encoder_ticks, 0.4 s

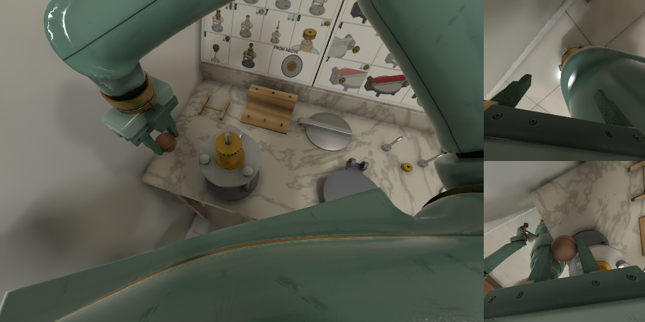R joints 116 -5 -108 93 133 -84 71, 377 90 1013, 0 0 -100, 71 -70 0, 42. L joints -14 14 -27 63 15 -45 39, 118 235 468, 0 0 -100, 0 -100 0, 110. Torso joints 336. Base. Head -15 64. Camera 127 -16 1351, 42 -11 -90, -26 -97 0
3369,1989,822,3106,3562,1097,2851,42,1890,2208,1739,2767,2223,1540,2492,110,336,0,0,2048,1878,2775

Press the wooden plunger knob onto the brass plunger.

3454,2040,870,3141,3666,1032,2856,32,1890,2208,1739,2768,2223,1539,2492,110,336,0,0,2048,1878,2774
